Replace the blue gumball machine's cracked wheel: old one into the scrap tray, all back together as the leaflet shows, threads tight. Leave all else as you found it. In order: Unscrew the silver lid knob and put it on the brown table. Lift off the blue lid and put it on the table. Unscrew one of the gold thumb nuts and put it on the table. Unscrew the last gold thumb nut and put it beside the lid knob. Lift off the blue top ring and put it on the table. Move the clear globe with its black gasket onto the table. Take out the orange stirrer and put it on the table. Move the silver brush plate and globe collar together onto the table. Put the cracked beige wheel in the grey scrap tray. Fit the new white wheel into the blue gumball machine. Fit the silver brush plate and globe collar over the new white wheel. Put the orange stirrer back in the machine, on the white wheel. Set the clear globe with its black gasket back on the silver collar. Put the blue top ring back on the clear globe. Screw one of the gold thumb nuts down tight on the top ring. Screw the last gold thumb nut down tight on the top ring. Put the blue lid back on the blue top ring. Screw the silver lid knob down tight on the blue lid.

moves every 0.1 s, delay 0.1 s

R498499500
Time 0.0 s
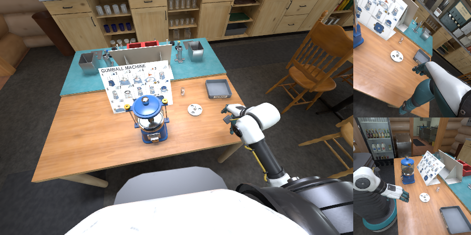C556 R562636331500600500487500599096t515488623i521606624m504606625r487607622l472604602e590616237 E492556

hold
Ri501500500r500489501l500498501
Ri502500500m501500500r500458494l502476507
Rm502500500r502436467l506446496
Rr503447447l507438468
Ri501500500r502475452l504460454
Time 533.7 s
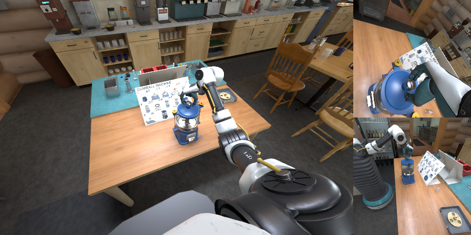C548 R518629392502600500406502534039t515520624i523573625m506574625r490541566l479539559e552605311 E475548

R499497499499456501500
R499497498500463500500
R499497497500471500500
R499497497500482500500
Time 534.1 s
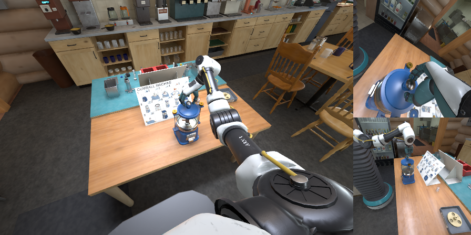C548 R518629392501600500403501475039t515520624i523573625m506574625r490541566l479539559e542590323 E475548

hold
R500498498500498499500
hold
hold
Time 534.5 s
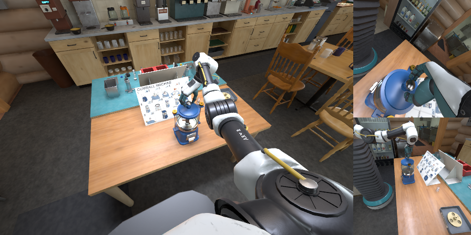C548 R518629392501600500409500460039t515520624i523573625m506574625r490541566l479539559e538583326 E475548

Rt500505500i500493500m500496500
R500498497500501500500i500492500
R500498497500502500500i500497500m500496500
Rt500504500i500502500m500496500
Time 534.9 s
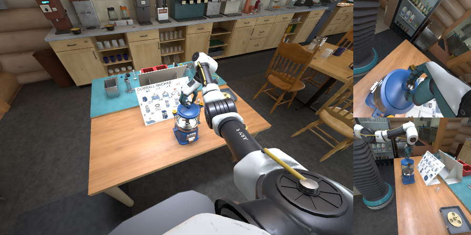C548 R518629392501600500408501460032t515523624i523569625m506571625r490541566l479539559e538583326 E475548

R500498498501502500500t500503500m500496500
R500498499501504500500t500504500m500496500
R500499499500515500500t500508498i500496500m500497499r500500499
R500499498500527500500t502523493i499488498m499490496r500500497l500500498
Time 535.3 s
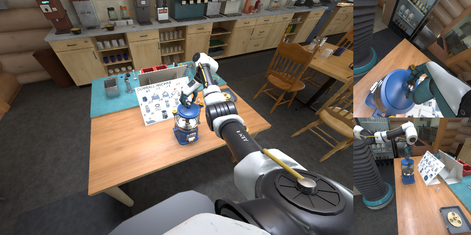C548 R518629392501600500407501463028t515526624i523571625m506568625r490541566l479539559e539585325 E475548

R500499497500535500500t502522492i499488497
R499498497501541500500t503521493m500491496r500500497l501500497
R498498498501548500500t505522492i498488497m500490496r500500497
R498498498501555501500t506525490i498487496m500489495l501501497
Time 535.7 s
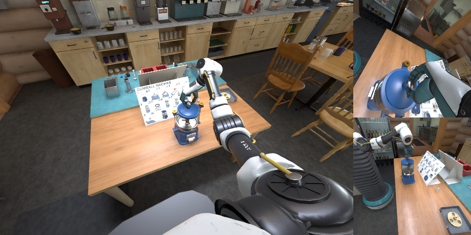C548 R519629392502600500400502504022t513530623i524568625m506565624r490541563l479539557e548598317 E475548

R498498498501558501500t506527489i498486496m500488495r500500497
R497498498501560501500t506530488i498483495m500486495r500500497l500500498
R497498499500562500500t505528489i498484495m500487495l500500498
R497498499500562500500t506525491i498486496m499488496r499501497l500500498
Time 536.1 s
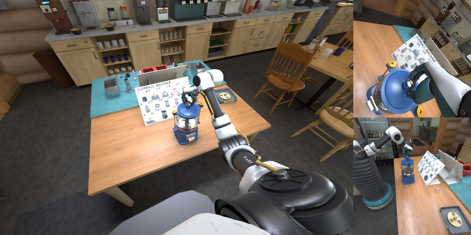C547 R518629392501600500430501572021t514530623i524567625m506565624r491541560l479540554e551612305 E475548

R497498499500562500500t506522493i498489497m499491497l500501498
R497498500501562499500t506518495i498491498m499493498
R497498500500562499500t506516495i498492498m500494498r500501498l500501499
R497498501500562499500t506514496i498494498m500496498l500501499
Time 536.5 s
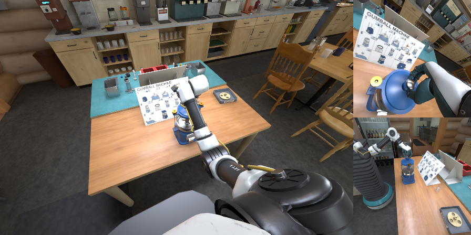C547 R519629391499600500506500600022t513529624i524567625m506564624r490541557l479541552e534618299 E475548

R498498501500562499500t506512497i499495499m500497499r500501499
R498498501500562499500r500501499
R498498501500563499500t506517496i499494499m500496499
R498498501500555499500t506518495i499493498
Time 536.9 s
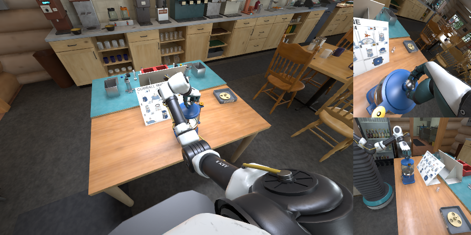C547 R519629392499600500577501563023t514528624i524567625m506564624r490542556l478542551e518611304 E475548

R499498501500542499500
R500498501499525499500t507515496
R500497501499512499500
hold
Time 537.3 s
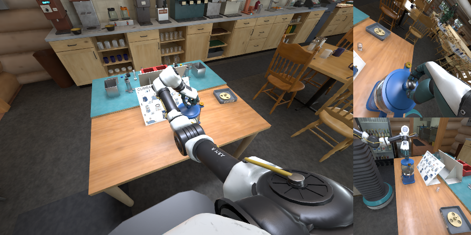C547 R519629392500600501600500510022t513528624i524567625m506564625r490543556l478542551e512598313 E475548

hold
R500497501500499500500t506512497i499495499m500497499
R500497501500495500500t502505499i500498499m500499499
R500498501500477500500t500499500i500501500m500501500
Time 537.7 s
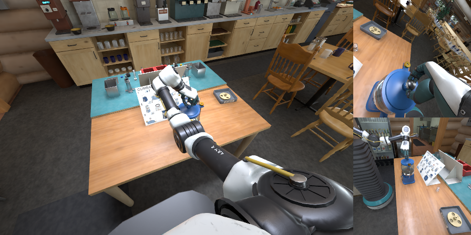C547 R519629392500600500600500507022t513528624i524567625m506564625r490543556l478542551e511597313 E475548

R500498501499458500500t500497500i500503500m500503500
R500499501499444500500t500496500i500505500m500505500
R500498499500440499500t502494500i500507500m501508500r500498503l501498502
R500498498500438499500t502494500i500504500r500498506l500498505
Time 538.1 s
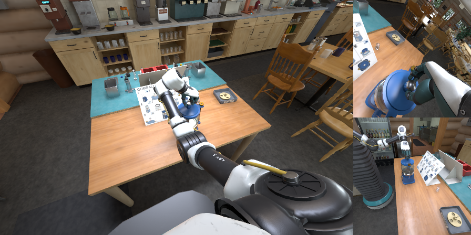C547 R518629392499600500586501550030t513524624i524570625m505567625r490543556l478542551e516607306 E475548

R499498497500438499500r500499505l500499504
R499498498500438500500t501499500m500501500r500500503l500499503
R499499498500438500500t500501500r500500502l500500502
R499498499500438500500r500500502
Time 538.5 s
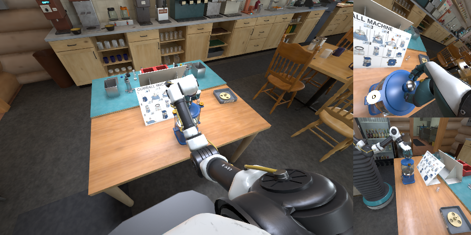C547 R518629392500600500522500598040t515519624i524574625m506574625r490541561l478540555e529617299 E475548

R499498499500439500500r500500502l501500502
R499498499499438500500r500500502l501500502
R500498499499438501500r500500502
R500497499499438501500r500500502l500500502
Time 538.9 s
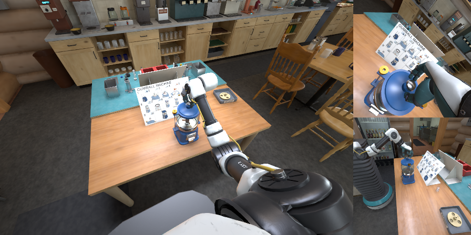C547 R518629392502600500444501583039t515520624i524574625m506574625r490541564l479539558e548614303 E475548

R500497499499439501500
R499496499499444501500r500499501
R499497499499450501500
R499497498499455501500
